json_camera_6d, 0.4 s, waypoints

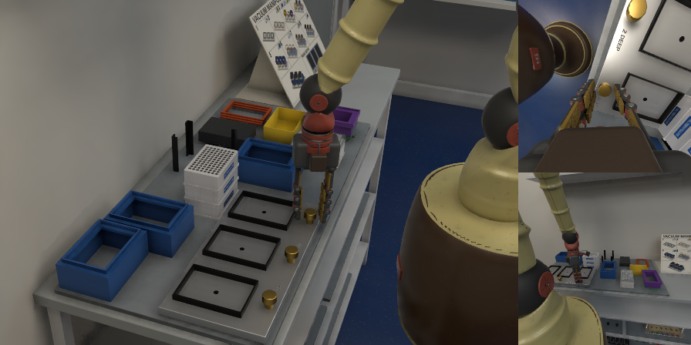R 112 82 1425, -3 84 54, -100 0 -6, 39. Base. Camera 1752, 3 -85 -53
{"arm": {"position": [0.112, 0.082, 1.425], "rotation": [0.053, 0.536, -0.843, -0.998, 0.004, -0.060], "gripper": 0.039}, "base": [0.000, 0.000, 0.000]}

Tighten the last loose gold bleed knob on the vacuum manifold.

{"arm": {"position": [0.112, 0.082, 1.425], "rotation": [0.051, 0.536, -0.843, -0.998, 0.003, -0.059], "gripper": 0.021}, "base": [0.000, 0.000, 0.000]}
